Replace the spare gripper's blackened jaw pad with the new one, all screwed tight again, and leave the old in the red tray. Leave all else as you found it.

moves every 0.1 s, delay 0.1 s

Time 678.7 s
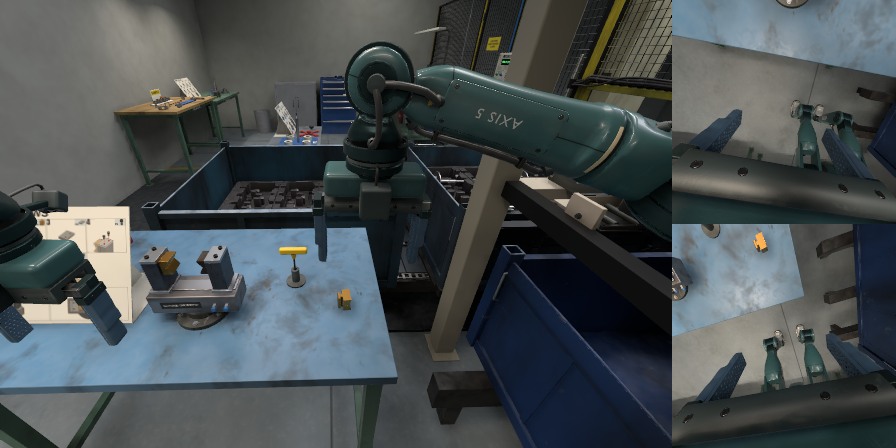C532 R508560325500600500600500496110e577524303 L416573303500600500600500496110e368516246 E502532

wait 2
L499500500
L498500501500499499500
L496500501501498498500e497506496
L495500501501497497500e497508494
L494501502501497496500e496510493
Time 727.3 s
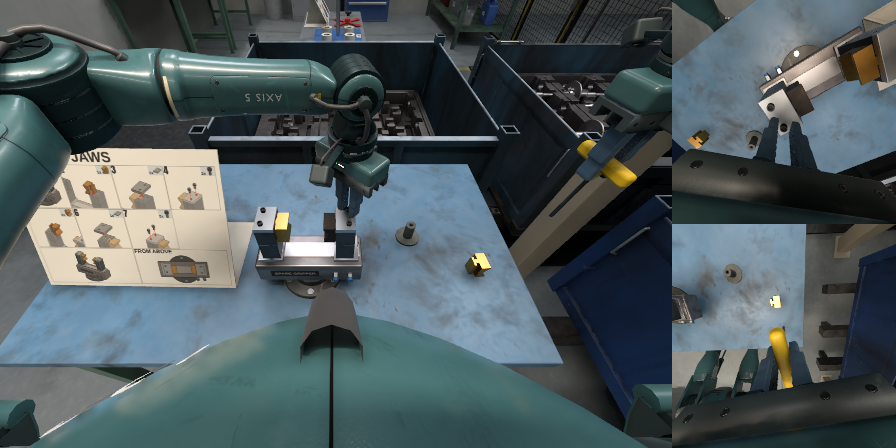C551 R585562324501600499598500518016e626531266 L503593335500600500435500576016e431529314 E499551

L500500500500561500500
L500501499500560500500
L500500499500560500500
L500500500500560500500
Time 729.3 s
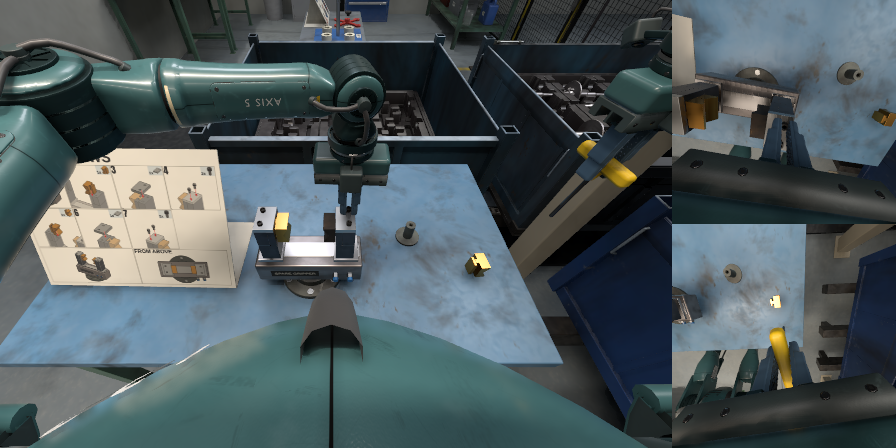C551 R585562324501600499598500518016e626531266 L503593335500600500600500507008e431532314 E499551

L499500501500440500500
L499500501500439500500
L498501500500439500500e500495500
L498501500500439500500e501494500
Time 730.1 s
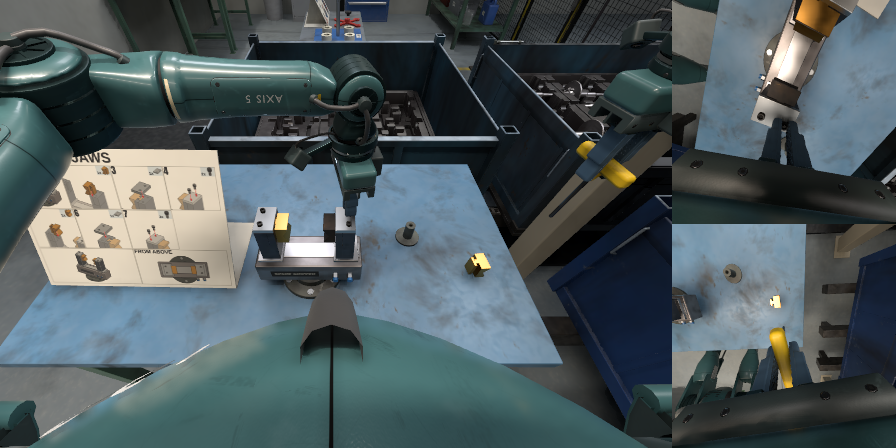C551 R585562324501600499598500518016e626531266 L503593335500600500472500596008e431530314 E499551

L499501499500440500500
L499501498500440500500
L499501498499439501500
L499501498499439501500
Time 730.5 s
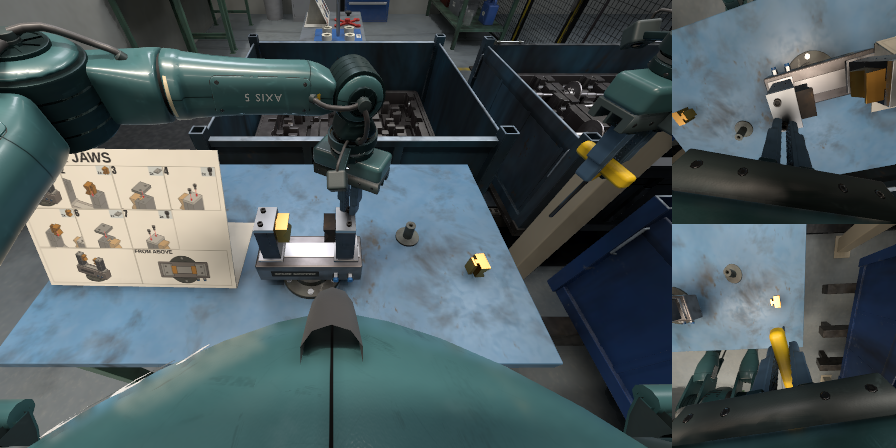C551 R585562324501600499598500518016e626531266 L503593336501600501407500537008e431529314 E499551

L500501497499440500500e501493499
L500501498500440500500
L501501498499440500500
L501501498499440500500
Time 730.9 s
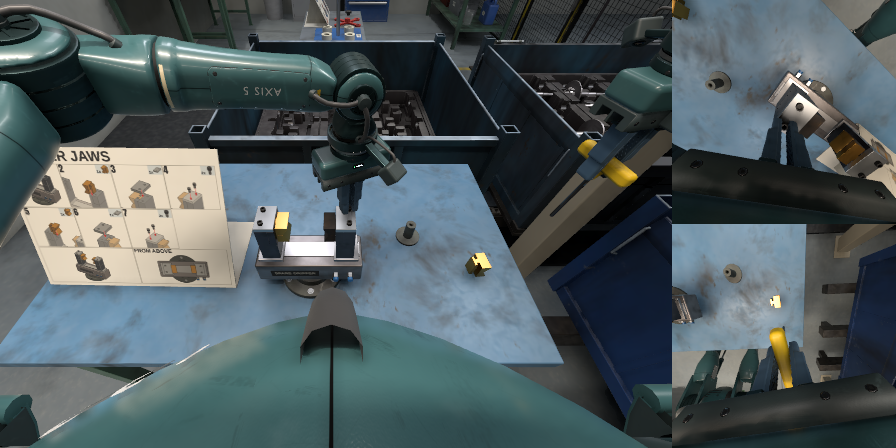C551 R585561324501600499598500518016e626531266 L503592336500600501413500451008e432526313 E499551

L501500498500440500500
L501501498500440500500
L501501498500444500500
L501501499499464500500
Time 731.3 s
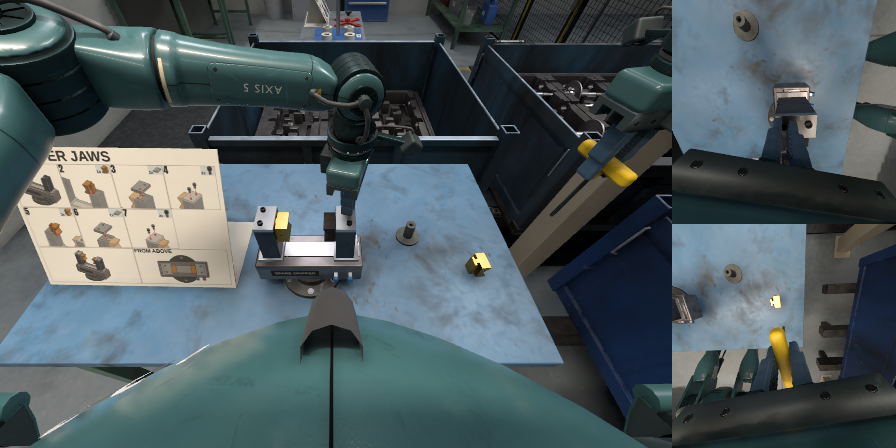C551 R585561324501600499598500518016e626531266 L503592336500600500483500401008e432524313 E499551

hold
L501501499500498499500
hold
hold
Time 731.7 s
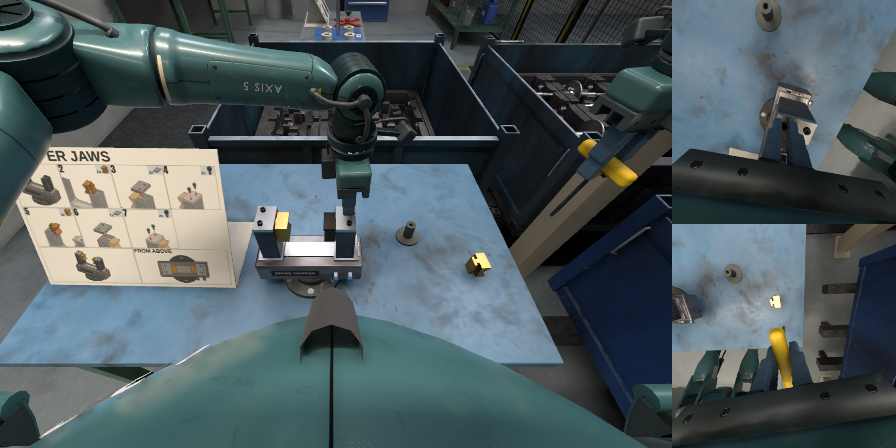C551 R585561324501600499598500518016e626531266 L503592336500600500505500400008e433523313 E499551

L501499499499501500514
L501497499499504500508
L500495500500520500500
L500494500500538500500
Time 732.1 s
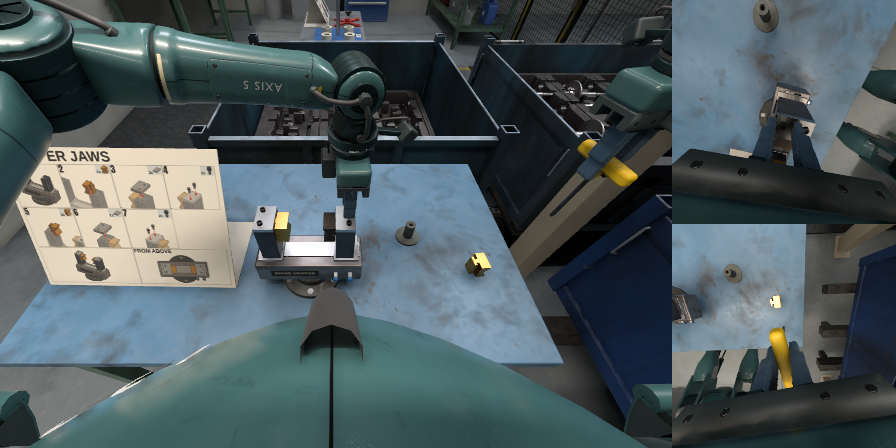C551 R585561324501600499598500518016e626531266 L503591335500600500493500400016e432523313 E499551

L499495499500550500500
L499496499500555500500
L499497498500557500500
L500499497500558500500
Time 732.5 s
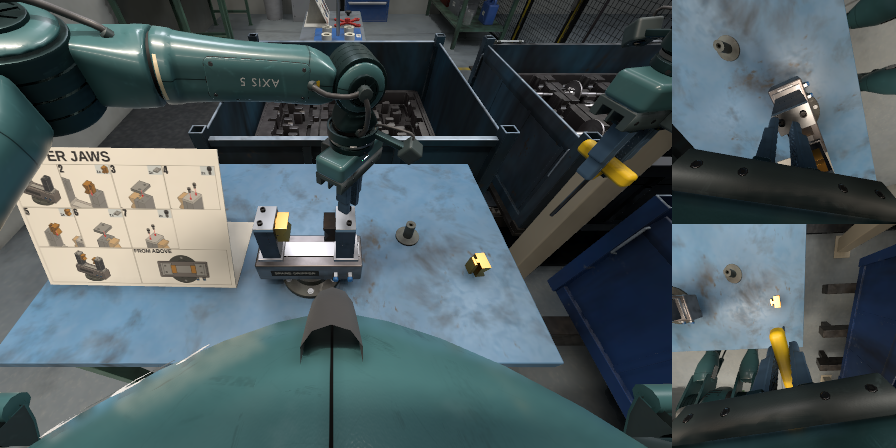C551 R585561324501600499598500518016e626531266 L503589335499600500432499427016e432524313 E499551

L500500496500558499500
L500500496500558500500
L500500497500558500500
L501500497500558500500e500501500
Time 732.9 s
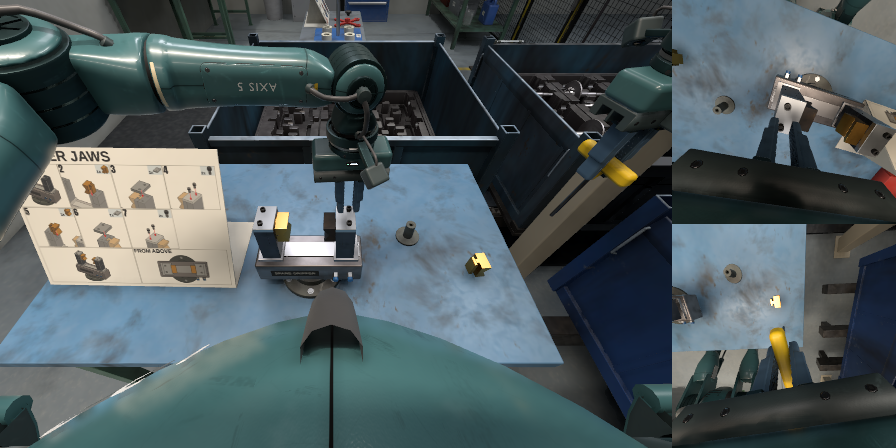C551 R585561324501600499598500518016e626531266 L503589333500600500400500504016e431526313 E499551

L501500496500558500500e499501500
L501500496500558500500e499502500
L500501496500558500500
L500501497500558500500
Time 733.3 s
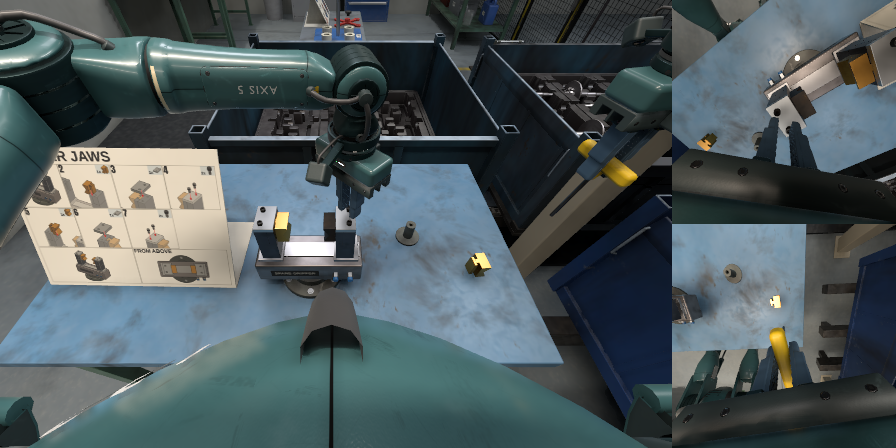C551 R585561324501600499598500518016e626530266 L503589332500600500438500578016e431527314 E499551

L500500497500558500500
L500500497500558500500
L500500496500558500500
L500500496499558500500
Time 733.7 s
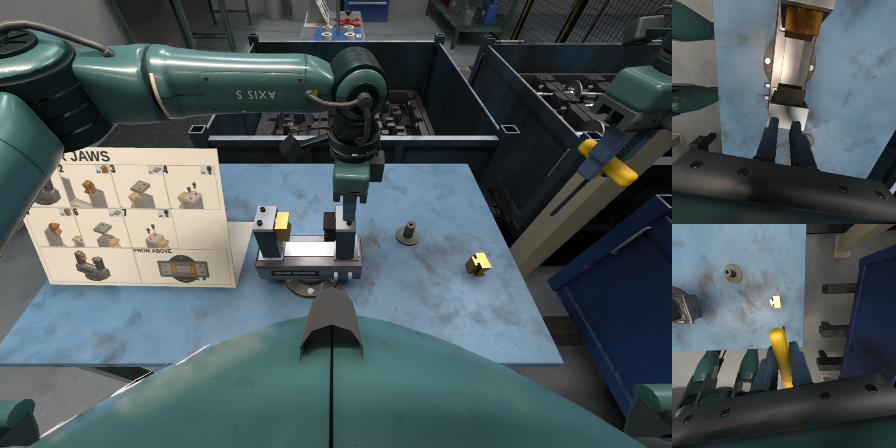C551 R585561324501600499598500518016e626531266 L503589330500600500529500596016e430529314 E499551

L500500496499558500500
L500500497500558500500
L500500497500558500500
L500500497500558500500e499499500
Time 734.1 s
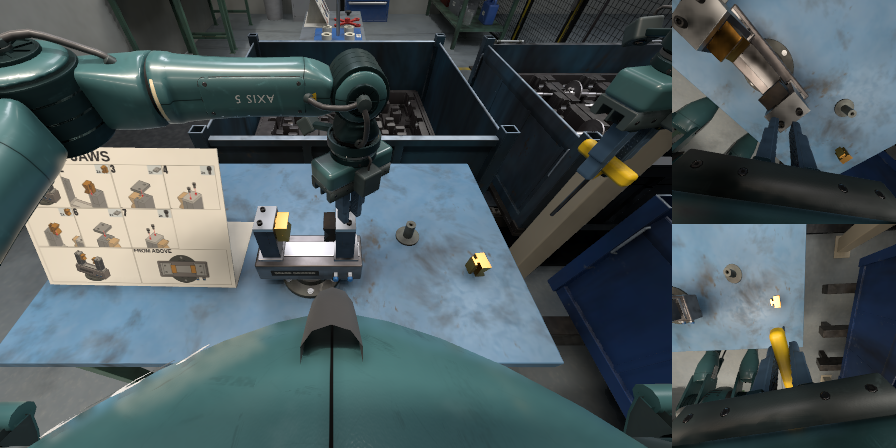C551 R585561324501600499598500518016e626531266 L503589329500600500587500550016e429530314 E499551

L500501496500558500500
L501502497500558500500
L501504498500558500500
L500505500500557500500
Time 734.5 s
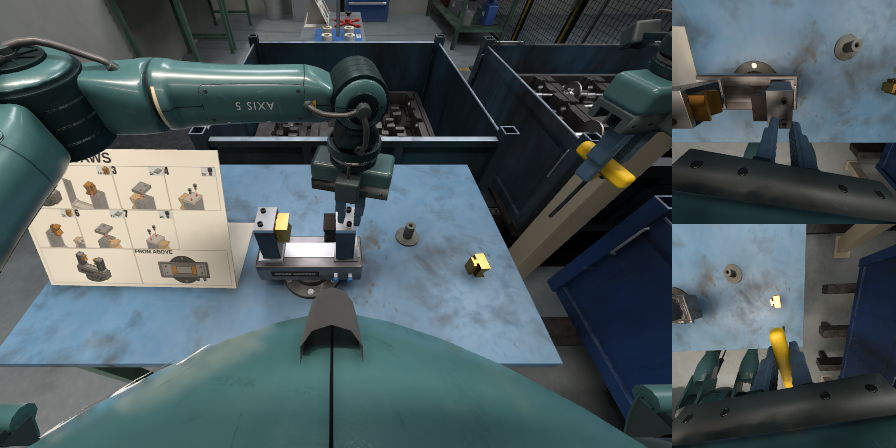C551 R585562324501600500598500518016e626531266 L503591328500600500594500466016e429532314 E499551

L499506500500552500500
L500505499500539500484
L501503499500501500500
L501501499500462500500
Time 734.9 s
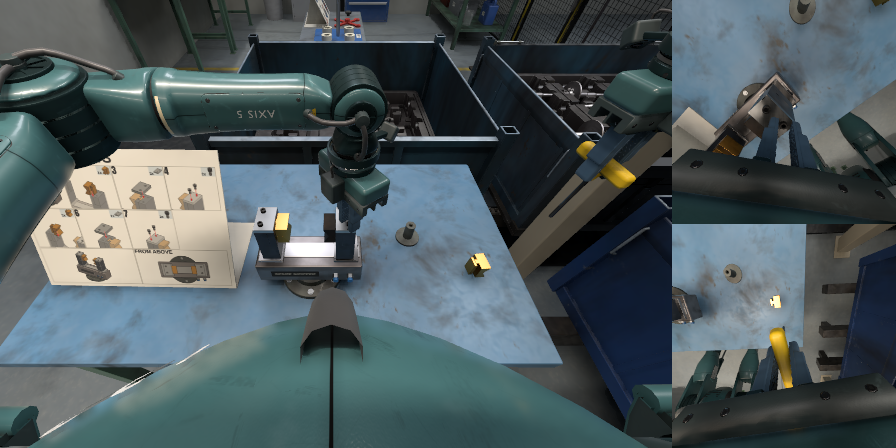C551 R585562324501600499598500518016e626531266 L503593327500600500561500421016e429534314 E499551

L500500500500443500500
L500500500500440500500
L500500500500439500500e501496500
L501500500500439500500e501495500
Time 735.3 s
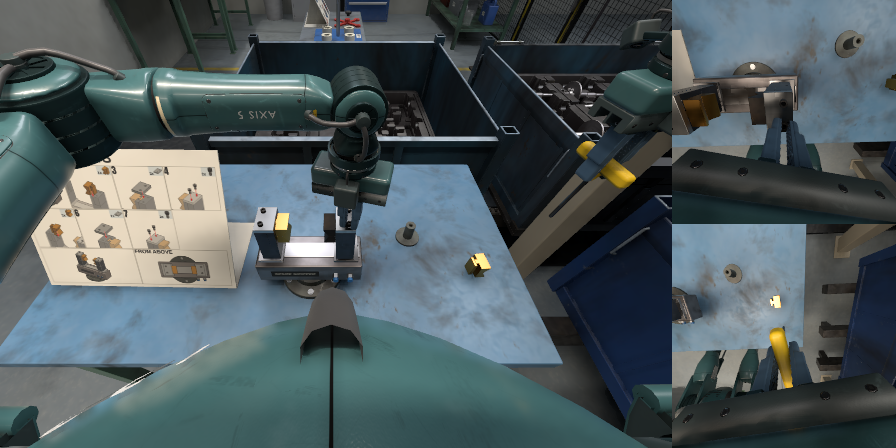C551 R585562324501600499598500518016e626531266 L503593327500600500599500484009e429534314 E499551

L501500500500440500500
L501500499500440499500
L500500499500439499500
L500500499500439500500
